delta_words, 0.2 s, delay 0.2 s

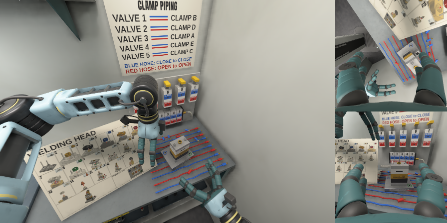R 109 460 203, -51 -7 86, 86 0 51, 112, tips 19 -66 131, 19 66 131, -19 66 131, -19 -66 131. L -58 364 259, 0 100 0, 16 0 99, 112, tips 18 66 131, 19 -66 131, -19 -66 131, -19 66 131. Base. Camera 1471, 0 62 78, 100 0 0

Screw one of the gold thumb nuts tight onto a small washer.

R left 2 tipaway 0t500500500i500500500m500500500r500500500 L left 3 tipaway 0t500500500i500500500m500500500r500500500 B444582499
